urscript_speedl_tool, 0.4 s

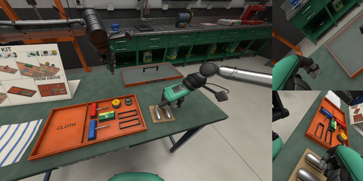R 157 367 255, 1 100 0, -99 1 -13, 16, tips 17 25 106, 17 68 107, 6 44 74, -10 41 66, -22 39 59. L -121 242 418, -1 100 0, 17 0 -99, 50, tips 15 -15 124, 24 -79 125, 6 -79 125, -10 -41 66, -21 -39 60. Base. Head 0 34. Camera 1264, 0 69 72, 100 0 0

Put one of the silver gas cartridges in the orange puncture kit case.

speedl(in_tool([-0.001, -0.002, 0.082, -0.02, 0.00, 0.01]), a=5) # right
rq_move(209) # right
set_thumb([0.000, -0.003, 0.003]) # right
set_index([0.000, 0.006, 0.002]) # right
set_middle([0.000, 0.000, 0.000]) # right
set_ring([0.000, 0.000, 0.000]) # right
set_little([0.000, 0.000, 0.000]) # right
speedl(in_tool([0.000, 0.000, 0.000, 0.00, 0.00, 0.00]), a=5) # left
rq_move(124) # left
set_thumb([0.000, 0.000, 0.000]) # left
set_index([0.000, 0.000, 0.000]) # left
set_middle([0.000, 0.000, 0.000]) # left
set_ring([0.000, 0.000, 0.000]) # left
set_little([0.000, 0.000, 0.000]) # left
set_base([0.000, 0.000, 0.000])
set_head([0.00, 0.00])
